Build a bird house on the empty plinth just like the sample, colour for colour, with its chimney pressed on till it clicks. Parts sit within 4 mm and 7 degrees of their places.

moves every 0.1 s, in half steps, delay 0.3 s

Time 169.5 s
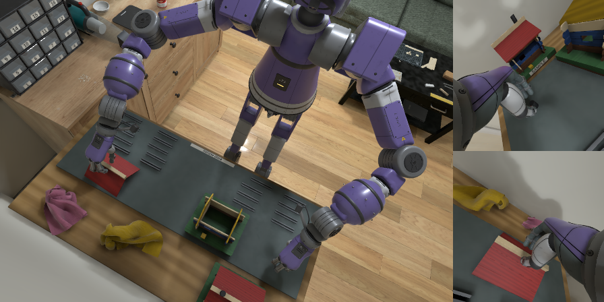C562 R417724349497600494448493415024t515527624i524567626m507566625r490540566e453654440 L569733274495600495567508574027t515474624i524432625m507432626r490460566e647663334

R502504500
R502508500
R500514498
R500516498t500502500i499495499m499497500
R500514500t500505500i499493499m499495500
R500510500i500494500m500495500
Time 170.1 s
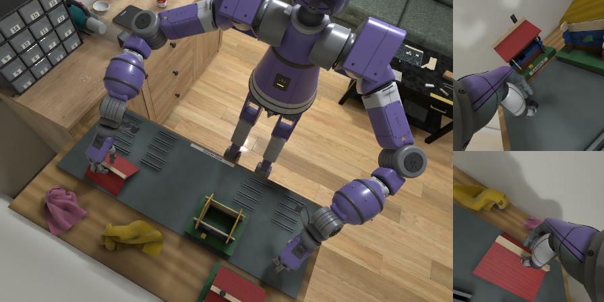C562 R417725349496600494448493415024t515527624i524567626m507566625r490540566e453654440 L569733274495600495567508574027t515474624i524432625m507432626r490460566e647663334

Rt500504500i500496500m500495500
Rt500504500i500495500m500495500
Rt500504500i500495500m500495500
Rt500499500i500497500m500495500
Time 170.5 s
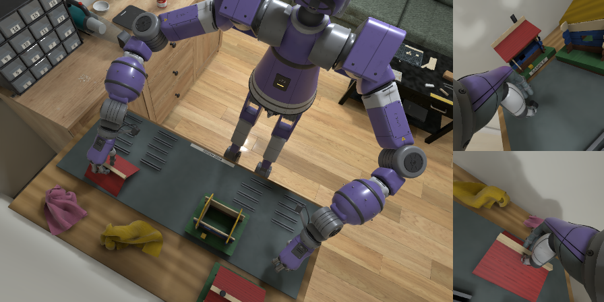C562 R417727348496600494448493415015t515531624i524560625m506562625r490540566e454656439 L569733274495600495567508574027t515474624i524432625m507432626r490460566e647663334

Rt500503499m500499499
Rt501511497i499496498m500497498r500500499
R500496500t502518494i498493497m500495497r500500497
R500490500t502518494i498492497m499493497
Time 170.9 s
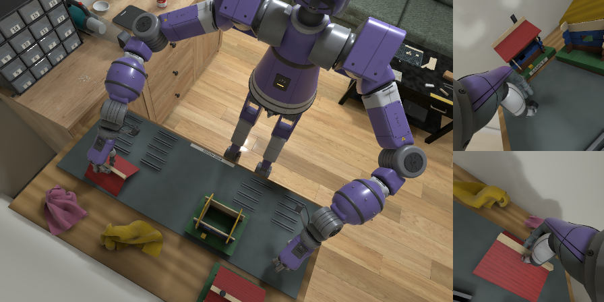C562 R417728348496600494448493415009t515533625i524557626m506558626r490540566e454656439 L569733274495600495567508574027t515474624i524432625m507432626r490460566e647663334

R504482501500492500500i498491496m499492496r500500497
R510478501500484500500r500500497
R518478500500472500500i499491497
R524482501500460500500m500493497r500500497
R530490500500448500500
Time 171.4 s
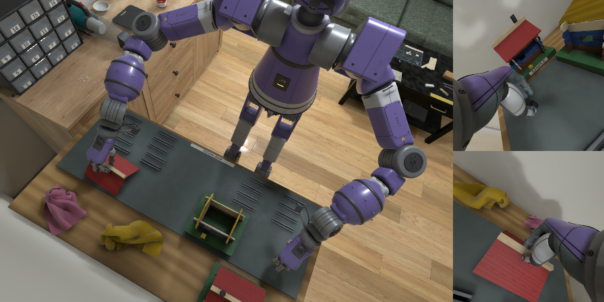C562 R418726348497600494450493414007t515535624i523557625m506557625r490540562e453655440 L569733274495600495567508574027t515474624i524432625m507432626r490460566e647663334

R534496503500440500500r500501497
R536498501500438500500
R536498501500438500500
R536500501500438500500r500501499
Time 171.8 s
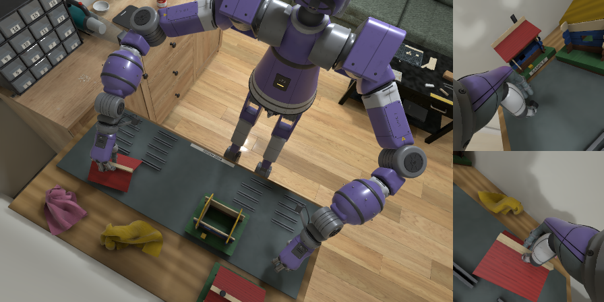C562 R423722349498600493475493403007t515535624i524556625m507557625r490540559e452652441 L569733274495600495567508574027t515474624i524432625m507432626r490460566e647663334

R538500501500436500500
R538500501500436500500
R536500499500438500500
R536500499500438500500
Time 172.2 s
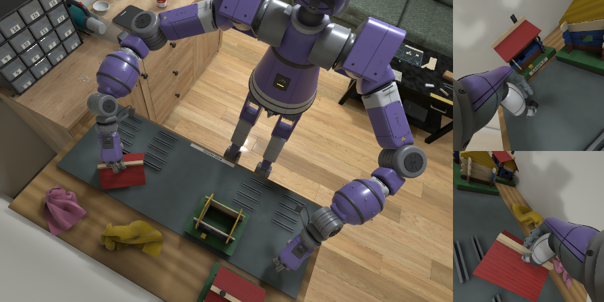C562 R430722349501600493520493402007t515535624i524556625m507557625r490542557e453655439 L569733274495600495567508574027t515474624i524432625m507432626r490460566e647663334

R536500501502438500500e507500445
R536500501502438500500e510496439
R534502501502440500500
R532506500500444500500
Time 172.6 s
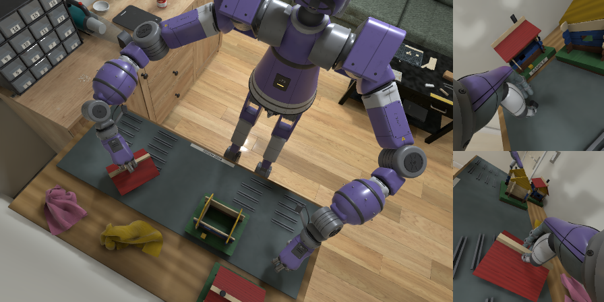C562 R438722349504600493561492421007t515535624i524556625m507557625r490542556e455658430 L569733274495600495567508574027t515474624i524432625m507432626r490460566e647663334

R528514500500454500500
R520518501502466502500
R512520502502478502500
R506520501
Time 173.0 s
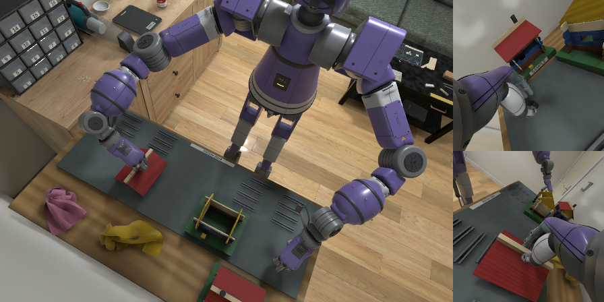C562 R446723349506600496588492454007t515535624i524556625m507557625r490542556e458658418 L569733274495600495567508574027t515474624i524432625m507432626r490460566e647663334

R502516500
R500508500
hold
hold
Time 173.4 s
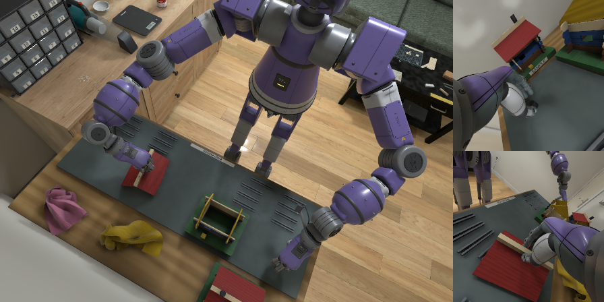C562 R449727349506600497595493471007t515535624i524556625m507557625r490542556e461659411 L569733274495600495567508574027t515474624i524432625m507432626r490460566e647663334

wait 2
Rt501509497i499496498m499496498
R500498500t500499500i500499500m500499500
Ri500501500m500501500
R500496500t500499500i500502500m500502500
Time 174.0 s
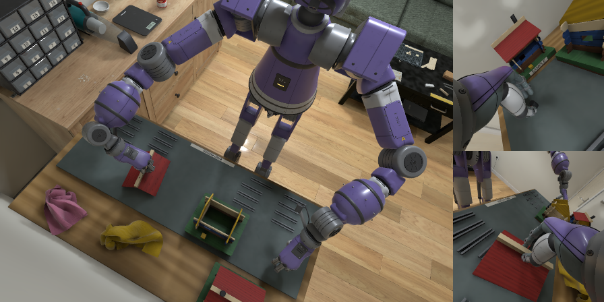C562 R449728349506600497595493470007t515535624i524556625m507557625r490542556e461659410 L569733274495600495567508574027t515474624i524432625m507432626r490460566e647663334

R500492500t500499500i500503500m500503500
R500486500t500498500i500503500m500503500
R500474500500502500500t500494500i500508500m500507500r500499504
R500462500500506500500t500496500r500499505
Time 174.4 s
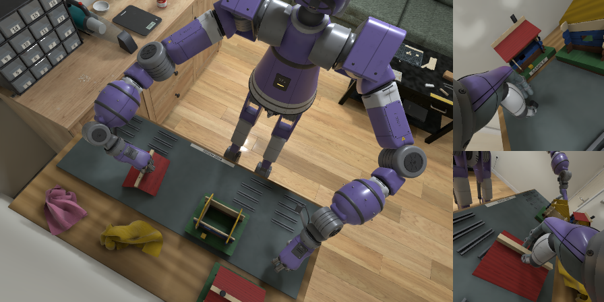C562 R449727349506600497595493470011t515532624i524558625m506559625r490542556e461659411 L569733274495600495567508574027t515474624i524432625m507432626r490460566e647663334

R500460500500514500500r500499505
R500462500500526498500i499501500r500499505
R500474502500542498500r500499505e477488564
R500486502500552500500
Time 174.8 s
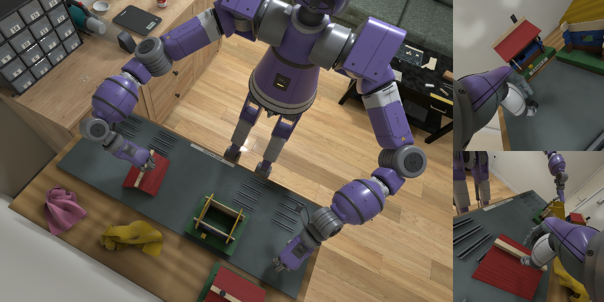C562 R449722349506600497595494468022t515528624i524565625m506565625r490541560e459658414 L569733274495600495567508574027t515474624i524432625m507432626r490460566e647663334

R500496502498560500500
R500500500498562498500
R500502502498562498500
R500502500498562500500
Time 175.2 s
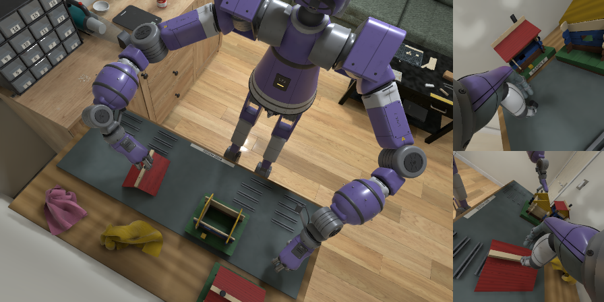C562 R449716349505600496579494440024t515527624i523566625m506566625r490540566e455655426 L569733274495600495567508574027t515474624i524432625m507432626r490460566e647663334

R500504500500564500500
R502504502500564500500
R502502502500562500500
R502502500498562500500
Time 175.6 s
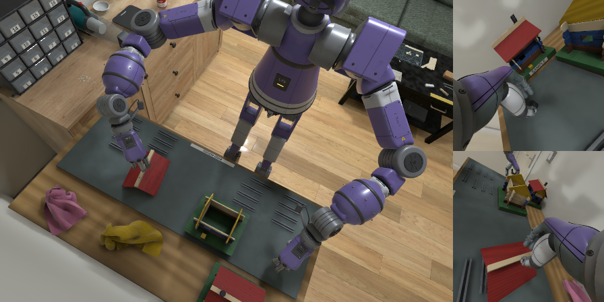C562 R449717349503600494549493413024t515527624i523566625m506566625r490540566e453653440 L569733274494600495567508574027t515474624i524432625m507432626r490460566e647663334

R502502500498562498500
R502502500498564498500
R500502498500566500500
R500502498500566500500e505522491
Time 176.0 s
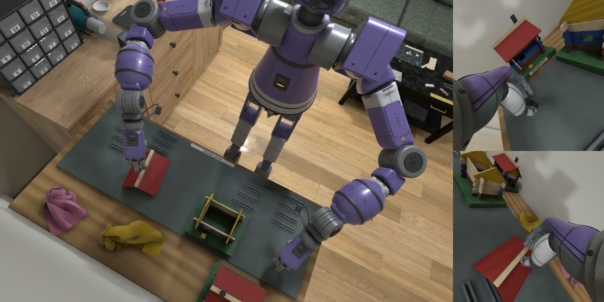C562 R449717350499600493501493400024t515527624i523566625m506566625r490540566e452650447 L569733274495600495567508574027t515474624i524432625m507432626r490460566e647663334

R498500498500564500500
R498502498500566502500
R498502498500564502500
R500502500500564500500
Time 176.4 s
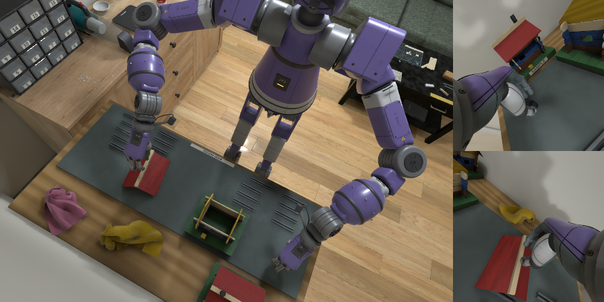C562 R449718350498600494462493408024t515527624i523566625m506566625r490540566e453653448 L569733274495600495567508574027t515474624i524432625m507432626r490460566e647663334

R500504500500564500500
R500504500502564500500
R500504500502564500500e520532440
R500502498502564500500
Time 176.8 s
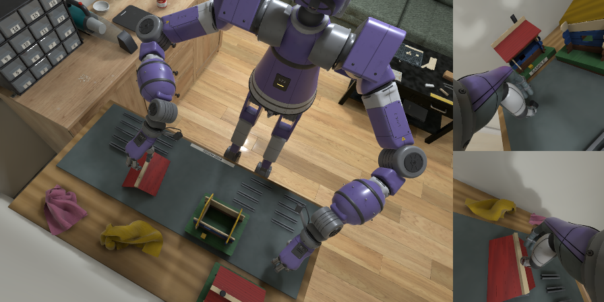C562 R449718349495600495421493439024t515527624i523566625m506566625r490540566e455660442 L569733274495600495567508574027t515474624i524432625m507432626r490460566e647663334

R500502498502564500500
R500506500502562498500
R500508500502558500500
R500514500502552500500
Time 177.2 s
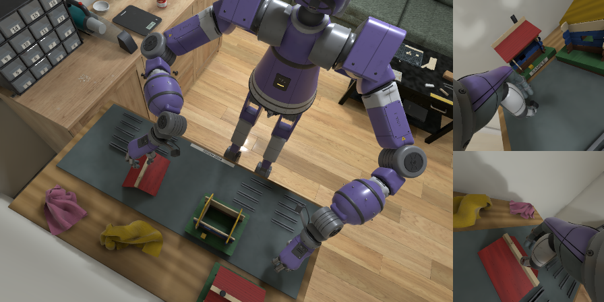C562 R449718349493600497402493481024t515527624i523566625m506566625r490540566e459667431 L569733274495600495567508574027t515474624i524432625m507432626r490460566e647663334

R502518500502538500500
R502520500502526500500
R500518500500514500500
R500516500500506500500
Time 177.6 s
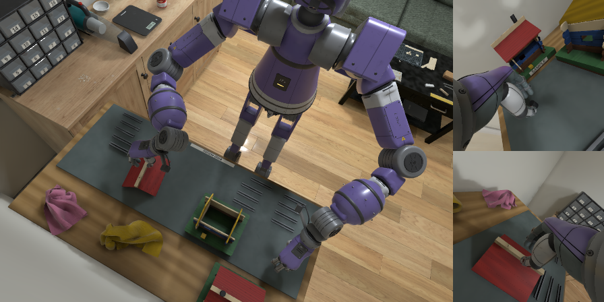C562 R449720349493600501402493521024t515527624i523566625m506566625r490540566e466673420 L569733274495600495567508574027t515474624i524432625m507432626r490460566e647663334

hold
hold
hold
hold
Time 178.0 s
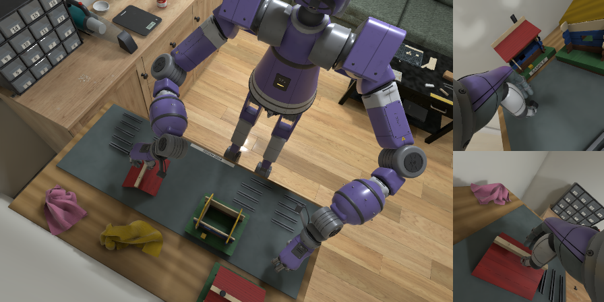C562 R449724349493600501405493530024t515527624i523566625m506566625r490540566e469675416 L569733274495600495567508574027t515474624i524432625m507432626r490460566e647663334

hold
Re488484496
Re477466493
Re471454490
Re473452488
Re475452489
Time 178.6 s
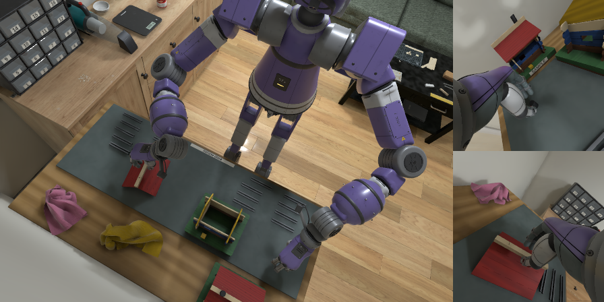C562 R449724349493600502405493530024t515527624i523566625m506566625r490540566e468674416 L569733274495600495567508574027t515474624i524432625m507432626r490460566e647663334

Re478452485
Re480452483
Re484454484
Re488452482
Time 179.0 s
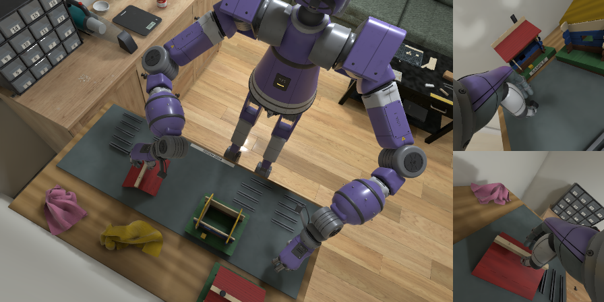C562 R449724349493600502405493530024t515527624i523566625m506566625r490540566e462664414 L569733274495600495567508574027t515474624i524432625m507432626r490460566e647663334

Re491450481
Re493450477
Re495454477
hold
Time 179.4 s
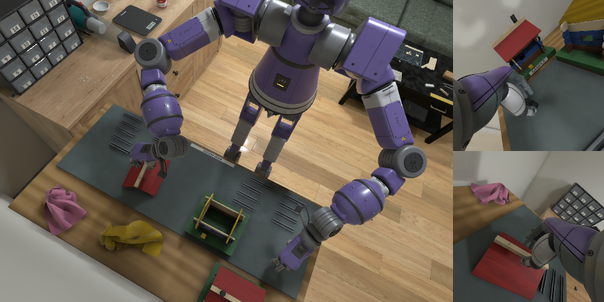C562 R449724349493600502405493530024t515527624i523566625m506566625r490540566e459655410 L569733274495600495567508574027t515474624i524432625m507432626r490460566e647663334

hold
hold
hold
R498504498500498500500
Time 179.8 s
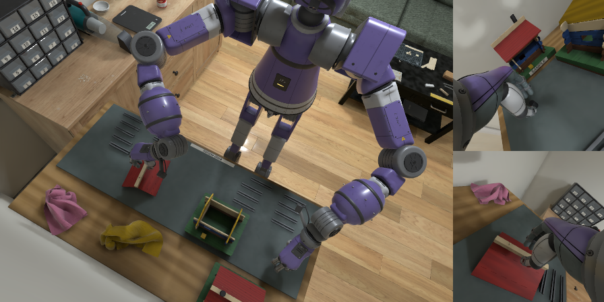C562 R449724349493600501405493530024t515527624i523566625m506566625r490540566e458646406 L569733274495600495567508574027t515474624i524432625m507432626r490460566e647663334

R499508496
R499512496500496500500
R499514496t500503500i500497500m500497500e503500494
R498512498500498500500t500505500i500495500m500495500
R498508500t500505500i500495500m500495500
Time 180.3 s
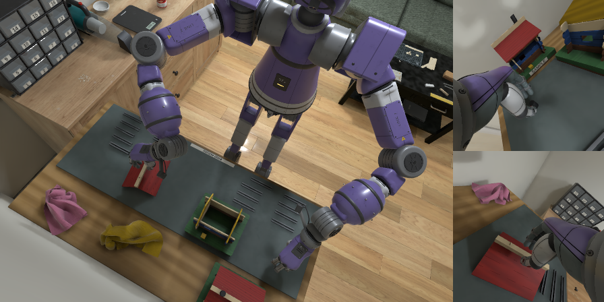C562 R449725349493600502405493529024t515527624i523566625m506566625r490540566e458646406 L569733274495600495567508574027t515474624i524432625m507432626r490460566e647663334

Rt500505500i500495500m500495500
Rt500504500i500495500m500495500
Rt500504500i500494500m500495500
Rt500499500i500496500m500499500
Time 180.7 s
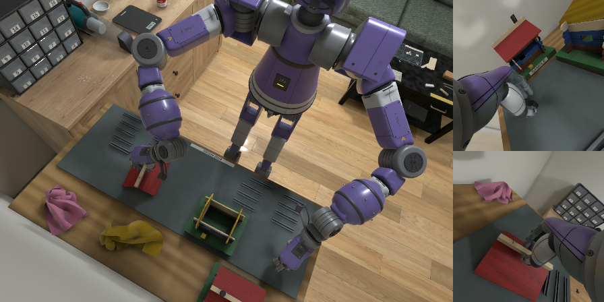C562 R448727348493600502404493527015t515532624i523562626m506562625r490540566e459647405 L569733274495600495567508574027t515474624i524432625m507432626r490460566e647663334

Rt500507497i500497498m500497498r500500499
Rt501514495i499495497m499495497r500500497
R500494500t502519493i498493497m499493496
R502486498500498500500t502517494r500500497
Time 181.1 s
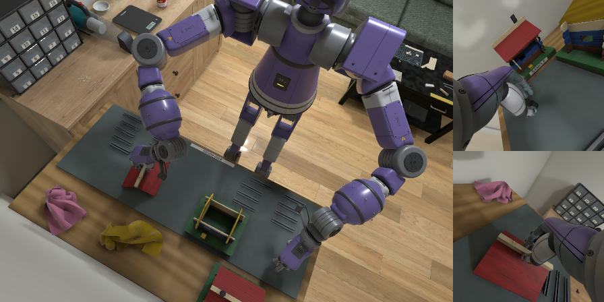C562 R448727349493600502404493527009t515533625i524557626m507558626r490540566e459647405 L569733274495600495567508574027t515474624i524432625m507432626r490460566e647663334

R509470493500494500500r500500497
R520456487500488500500t502516495i499492497r500500497
R535438477500480500500m500493497r500500497
R549424466500472500500e497460490
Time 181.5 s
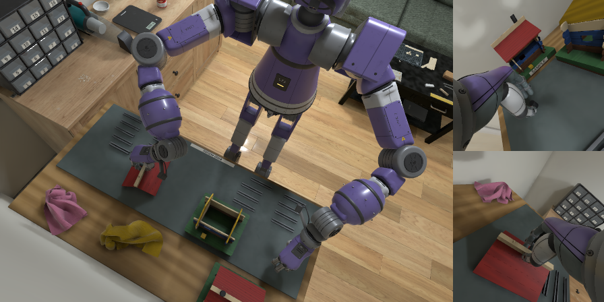C562 R448726348493600502404493527007t515535624i523558625m506558625r490540563e458646406 L569733274495600495567508574027t515474624i524432625m507432626r490460566e647663334

R560416460500466500500r500501497e500456482
R569416455502462500500e505458478
R575418450502458500500e510460473
R575426450500456500500r500501499e512460471
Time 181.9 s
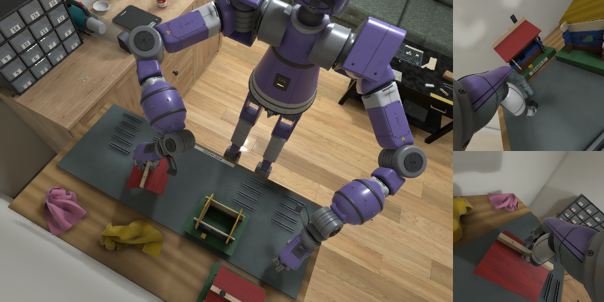C562 R454716345493600501402493516007t515535624i524557625m506558625r490540559e457640405 L569733274495600495567508574027t515474624i524432625m507432626r490460566e647663334

R582434446500452500500e516464468
R587438441500450500500e521468466
R591446438500448498500i498492497r499501499e525470463
R591460438500446498500e527476463
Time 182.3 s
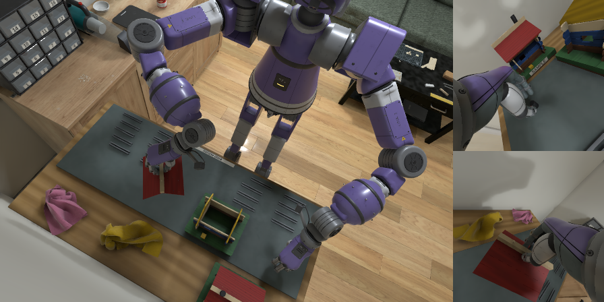C562 R470697334493600499402493483007t515536624i524557625m506558625r490541557e459632400 L569733274495600495567508574027t515474624i524432625m507432626r490460566e647663334

R595474436498444500500e530484460
R595484436498444500500e532492460
R593504438500446498500e534504460
R587516439498448498500e535510464
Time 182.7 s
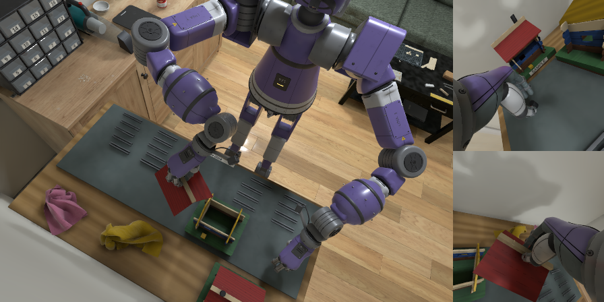C562 R489686321494600497415493448007t515536624i523557625m506558625r489543556e464626392 L569733274495600495567507574027t515474624i524432625m507432626r490460566e647663334

R571536451498458500500
R553550465498468500500
R529554480498480498500
R513552490
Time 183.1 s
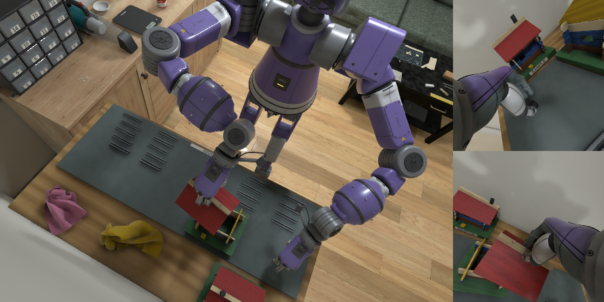C562 R509685308496600494441493419007t515536624i523557625m506558625r489543555e472625383 L569733274495600495567508574027t515474624i524432625m507432626r490460566e647663334

R503540496500498500500
R500524500
hold
hold
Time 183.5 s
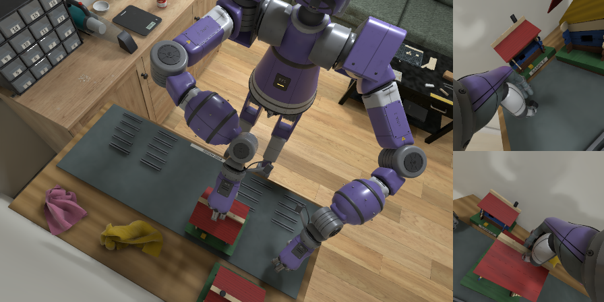C562 R516694303497600493455493411007t515536624i523557625m506558625r489543555e476632380 L569733274495600495567508574027t515474624i524432625m507432626r490460566e647663334

hold
hold
hold
R500502498
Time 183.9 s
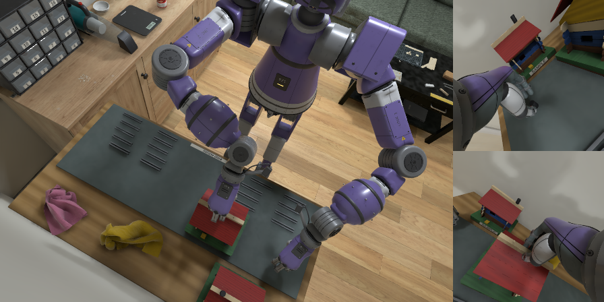C562 R517699302497600493456493411007t515536624i523557625m506558625r489543555e476634379 L569733274495600495567508574027t515474624i524432625m507432626r490460566e647663334

R502504498500502500500
R504506499
R504508501
R502510500
R500510500e503498496
R498508498
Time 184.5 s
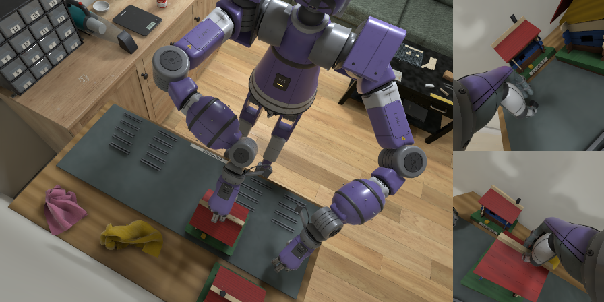C562 R517700302497600493455493411007t515536624i523557625m506558625r489543555e477634379 L569733274495600495567508574027t515474624i524432625m507432626r490460566e647663334

R498508498
R500508500
R500508502
R500506502
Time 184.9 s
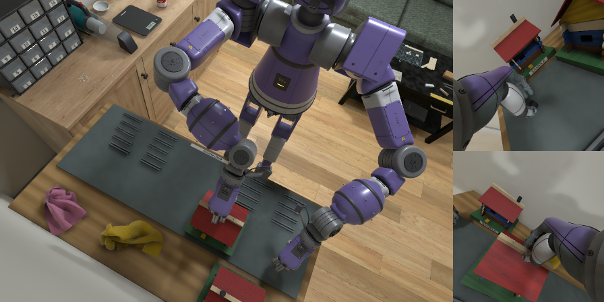C562 R517702302497600493455493411007t515536624i523557625m506558625r489543555e477635378 L569733274495600495567508574027t515474624i524432625m507432626r490460566e647663334

hold
hold
hold
hold
R500500500
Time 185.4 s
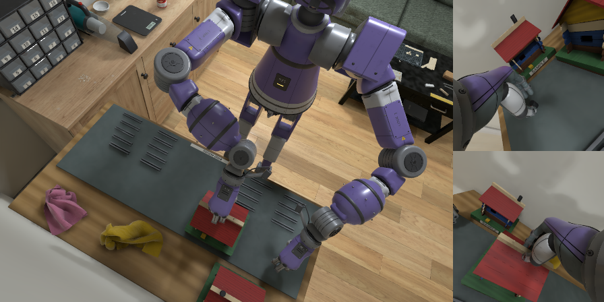C562 R517703302497600493455493411007t515536624i523557625m506558625r489543555e477635379 L569733274495600495567508574027t515474624i524432625m507432626r490460566e647663334

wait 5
Rt501510497i499494498m500496498 L500504500
R500498500t500502500i500499500m500499500 L500508500
Rt500499500i500501500m500501500 L500514500500500498500
R500496500t500499500i500501500m500501500 L500518500t500497500i500502500m500503500
R500494500t500499500i500502500m500502500 L498516500t500495500i500504500m500506500
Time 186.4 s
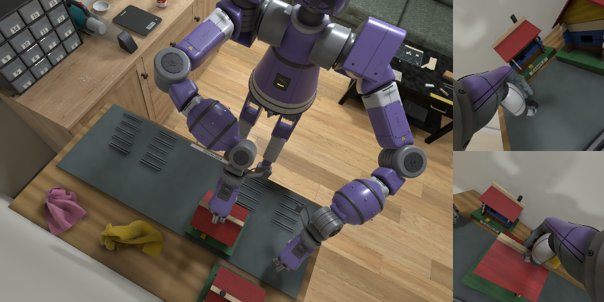C562 R517703302497600493455493411007t515535624i523557625m507558625r489543555e477635379 L569733274495600495567508574027t515474624i524432625m507432626r490460566e647663334

R498488500t500498500i500503500m500503500 L498510500t500495500i500504500
R498474502t500494500i500507500m500506500r500499503 Lt500496500i500504500m500506500
R493462505498498500500t500499500i500501500m500501500r500498504 L500502500t500496500i500504500m500506500
R481458518496494501500t500501500r501498506 Lt500496500i500504500m500506500
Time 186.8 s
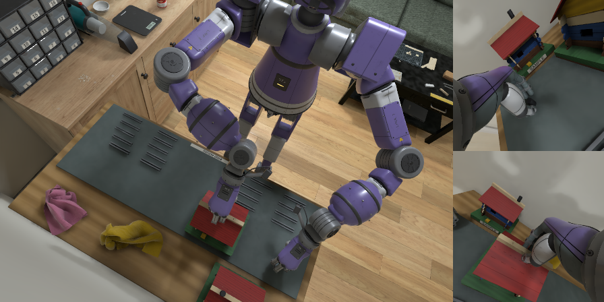C562 R517702302497600493455493411011t515533624i523559626m507560625r489543555e477635379 L569736274495600495567507574022t515472624i524434625m507435626r490460566e646665334

R467460534496488503500r501499506 Lt500496500i500505500m500506499
R451468552492482503500r500499505e437474566 Lt500501500i500505500m500501499
R434478568489478505500r500500504e425480591 Li500505500
R425488579487476504500e422492615 Li500505500
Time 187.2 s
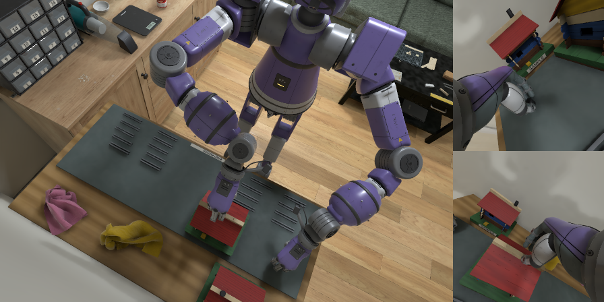C562 R515695304497600492457491410016t515531625i523562626m507562625r490541560e474631381 L569737273495600495567507574012t515467625i524439625m507441626r490460566e645665334

R420494582487474504500e428498632 Li500505500
R420496584486472502500e438502645 Lt500495499i499501500m499502500
R422496582486472502500e453504653 Lt500491498i499501499m499503499r500500498
R418496586486472502500e470504661 L500496500t500493498r500500497
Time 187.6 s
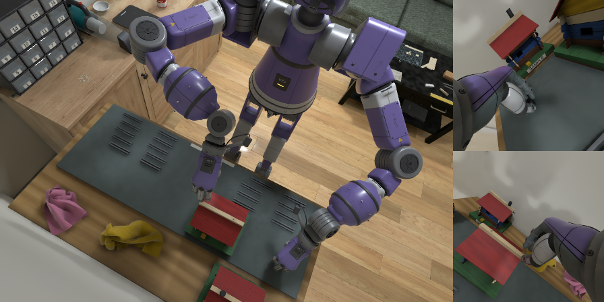C562 R503690317495598483471483406015t515532625i523561626m507562625r490540566e459628399 L569737273495600495567507574010t515469625i524445626m507442625r490460566e645665334

R420496582486474502500e487500656 L498488502i499502498r500500497
R425504575488476500500 L493476507m500504498r500500497
R435508566488478498500 L483460510t500495499r500500497
R451512548490484499500 L468444516i500502500r500500497
